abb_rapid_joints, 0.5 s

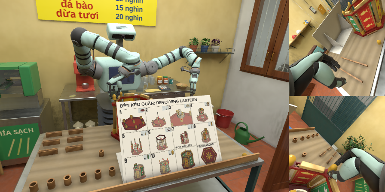R joints 132 41 -113 97 -114 124 -66, 460 -145 230, 11 -5 -99, 0 -100 5, 5, tips 14 26 104, 14 50 106, 6 38 53. L joints 25 115 -21 118 131 -50 4, 409 367 192, 0 0 -100, -87 50 0, 29, tips 12 -19 104, 17 -60 106, 3 -60 105. Torso joints 301. Base. Camera 1237 -321 510, -87 38 -33, 39 92 3
T_ROB_R: MoveAbsJ [131.6,40.6,-113.4,97.1,-113.8,123.9,-65.6], vmax, fine, tool0;
T_ROB_R: g_MoveTo 5.5;
T_ROB_R: Set_thumb [13.8,26.0,104.4];
T_ROB_R: Set_index [13.7,50.2,105.6];
T_ROB_R: Set_middle [5.7,37.9,53.1];
T_ROB_L: MoveAbsJ [25.3,115.3,-21.4,117.6,130.9,-49.7,4.1], vmax, fine, tool0;
T_ROB_L: g_MoveTo 29.2;
T_ROB_L: Set_thumb [12.2,-18.5,104.3];
T_ROB_L: Set_index [17.3,-60.3,105.6];
T_ROB_L: Set_middle [3.2,-60.3,105.4];
Set_torso [300.6];
Set_base [0.0,0.0,0.0];

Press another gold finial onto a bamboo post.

T_ROB_R: MoveAbsJ [131.6,40.2,-113.8,97.3,-114.0,124.1,-65.5], vmax, fine, tool0;
T_ROB_R: g_MoveTo 0.0;
T_ROB_R: Set_thumb [14.8,34.8,102.2];
T_ROB_R: Set_index [14.8,41.7,102.7];
T_ROB_R: Set_middle [5.7,37.4,53.7];
T_ROB_L: g_MoveTo 29.0;
T_ROB_L: Set_thumb [12.3,-18.3,104.3];
T_ROB_L: Set_index [17.3,-60.4,105.6];
T_ROB_L: Set_middle [3.2,-59.6,105.3];
Set_base [0.1,0.0,0.0];
